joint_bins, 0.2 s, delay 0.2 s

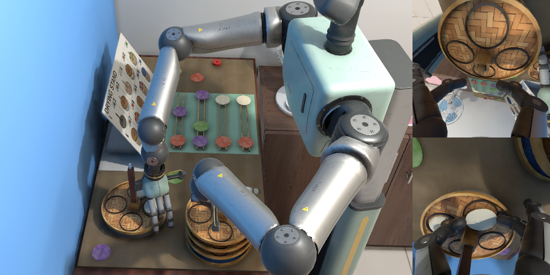R joints 83 9 -107 83 -69 -8 58, 526 -2 57, 6 2 -100, -27 96 0, 51, tips 0 -35 133, 23 82 143, 0 33 134, -23 82 143. L joints 95 53 -107 128 -56 16 -26, 346 104 186, -26 -45 -86, 95 -26 -15, 49, tips 0 35 130, 23 -103 129, 0 -32 132, -23 -103 129. Torso joints 845. Camera 559 983 1332, -13 -69 -71, -99 16 2

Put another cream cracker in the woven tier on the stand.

128 128 128 128 128 128 129 72 128 128 128 128 128 128 128 128 128 128 128 128 128 128 128 128 128 128 128 101 128 128 128 128 128 128 128 128 128 128 128 128 128
